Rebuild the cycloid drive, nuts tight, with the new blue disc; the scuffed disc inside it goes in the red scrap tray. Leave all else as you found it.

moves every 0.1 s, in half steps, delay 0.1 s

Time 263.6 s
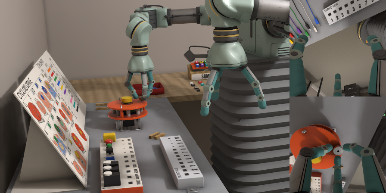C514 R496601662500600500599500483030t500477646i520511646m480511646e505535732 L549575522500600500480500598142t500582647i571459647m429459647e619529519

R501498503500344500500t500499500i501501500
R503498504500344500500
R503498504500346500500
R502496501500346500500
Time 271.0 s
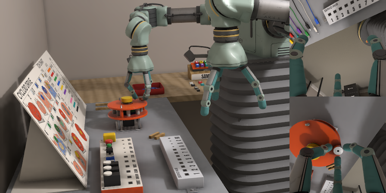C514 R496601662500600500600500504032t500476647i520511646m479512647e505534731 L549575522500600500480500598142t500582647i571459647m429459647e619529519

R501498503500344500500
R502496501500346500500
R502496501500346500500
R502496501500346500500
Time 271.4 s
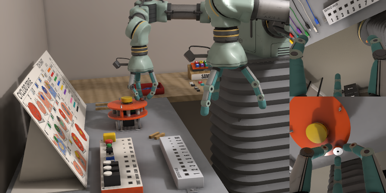C514 R496601662500600500562500578032t500476647i520511646m479512647e505528730 L549575522500600500480500598142t500582647i571459647m429459647e619529519

R501498503500346500500
R503498504500346500500
R503498504498344499500
R503496504498344499500
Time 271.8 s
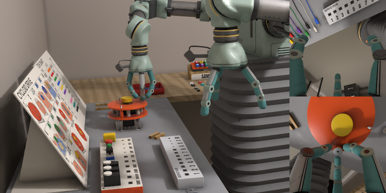C514 R496601662500600500482500598032t500476647i520511646m479512647e505523729 L549575522500600500480500598142t500582647i571459647m429459647e619529519

R501496503500346500500
R501498503500346500500
R502498501500346500500
R501498503500344500500
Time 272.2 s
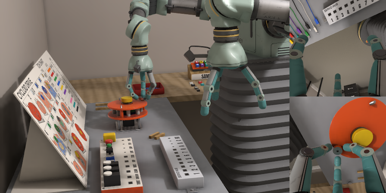C514 R496601662500600500414500551032t500476647i520511646m479512647e506519728 L549575522500600500480500598142t500582647i571459647m429459647e619529519

R502496501500344500500
R501496503500352500500
R502498501500394500500
R503498504500440500500
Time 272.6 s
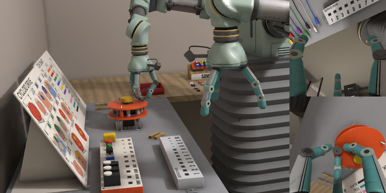C514 R496601662500600500405500469032t500476647i520511646m479512647e506516727 L549575522500600500480500598142t500582647i571459647m429459647e619529519

hold
hold
hold
hold
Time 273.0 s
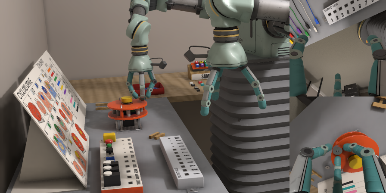C514 R496601662500600500416500445032t500476647i520511646m479512647e506515726 L549575522500600500480500598142t500582647i571459647m429459647e619529519

R501500503t500506500i496498501m505497500
hold
R501504503t500506500i496498500m505497500
R502504501500502500500t500502499i497499499m503498499
R502504501500516500500t500505497i494497496m506497496
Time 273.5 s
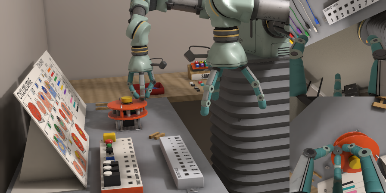C514 R496601662500600500416500445023t500481647i517510647m483510647e506515726 L549575522500600500480500598142t500582647i571459647m429459647e619529519

R502504501500538500500t500502500i498499500m502499500
R502502501500576500500t500504499i496498499m504498499
R502502501500610500500t500508497i492495497m509495497
R501500503499634502500t500513494i486493493m514491492
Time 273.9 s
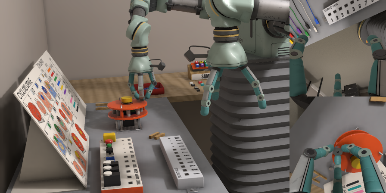C514 R496602662500600501408500461021t500481647i516509646m484510647e506516726 L549575522500600500480500598142t500582647i571459647m429459647e619529519

R501500503499646502500t500512495i488494494m513491493
R501500503499650502500t500511495
R499500502500650500500i488495494
R501500503500650500500
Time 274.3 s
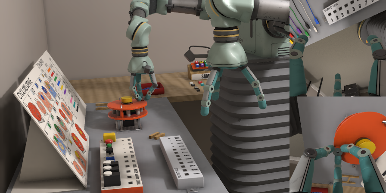C514 R496602662500600500406500535019t500483647i515508646m485509646e506519728 L549575522500600500480500598142t500582647i571459647m429459647e619529519

R501500503500650500500e496532507
R501500503499650502500
R501500503499650502500
R501498503500650500500t500511495i487495494m512490493
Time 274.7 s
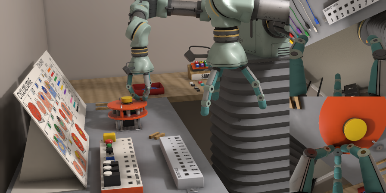C514 R496602662500600500462500593019t500483646i515508646m485509646e505524729 L549575522500600500480500598142t500582647i571459647m429459647e619529519

R501498503500652500500
R501500503500652500500
R502500501500650500500
R502498501499650502500
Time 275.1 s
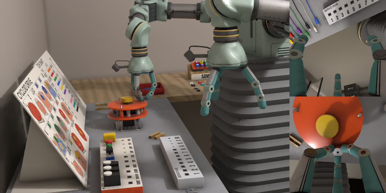C514 R496602662500600500543500590019t500483646i515508646m485509646e505528730 L549575522500600500480500598142t500582647i571459647m429459647e619529519

R502500501500650500500
R502500501500650500500
R502498501500650500500
R502498501500650500500
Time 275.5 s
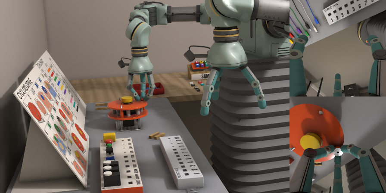C514 R496602662500600500596500529019t500483646i515508646m485509646e505533731 L549575522500600500480500598142t500582647i571459647m429459647e619529519

R502498501500650500500
R502500501500650500500
R502500501500650500500e502546496
R502500501500652500500i485497493m510488493
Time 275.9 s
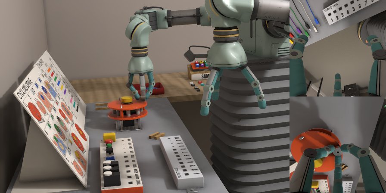C514 R496602662500600500586500449018t500483646i516507646m486510646e505539732 L549575522500600500480500598142t500582647i571459647m429459647e619529519

R502498501500652500500
R502498501500652500500
R500498500499644502500i484500493m509486493
R500498500499604502500i483502494
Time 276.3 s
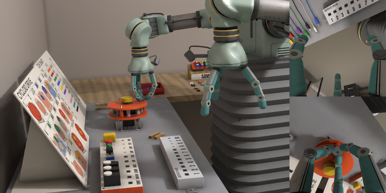C514 R496602662500600500520500402018t500483646i517505646m487511646e505546732 L549575522500600500480500598142t500582647i571459647m429459647e619529519

R499498502500560500500i483504494m508483493
R499498502500526500500
Rm505482493
Ri487498494
